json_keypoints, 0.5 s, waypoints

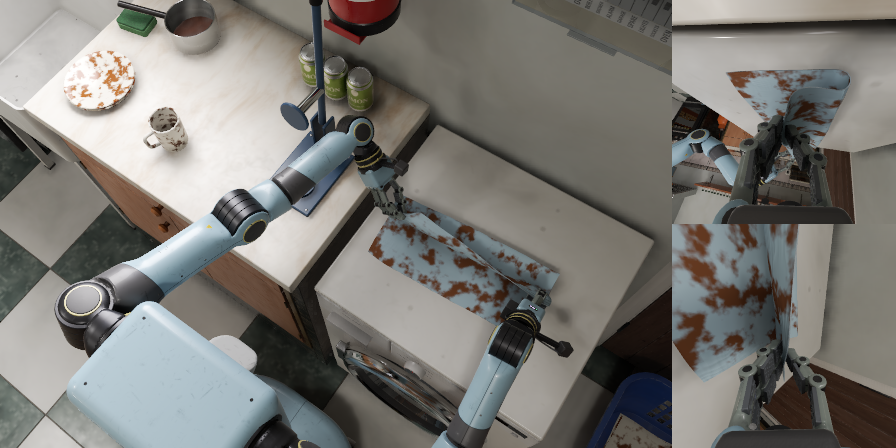R 635 -413 68, 77 -1 -64, 64 0 77, 2. L 634 -51 73, -19 -66 -73, 98 -14 -13, 3. Camera 66 -386 1432, 31 30 -90, 58 -81 -7
{"right": {"points": [543.7, -411.7, 145.1, 628.3, -413.3, 59.3, 642.7, -413.3, 76.5]}, "left": {"points": [656.5, 27.9, 160.5, 645.2, -52.4, 71.3, 622.1, -49.3, 74.5]}}

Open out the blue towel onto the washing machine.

{"right": {"points": [497.5, -413.5, 103.5, 588.4, -414.2, 24.4, 600.3, -414.1, 40.7]}, "left": {"points": [636.2, 21.8, 127.7, 613.8, -55.6, 37.9, 589.3, -49.9, 42.7]}}
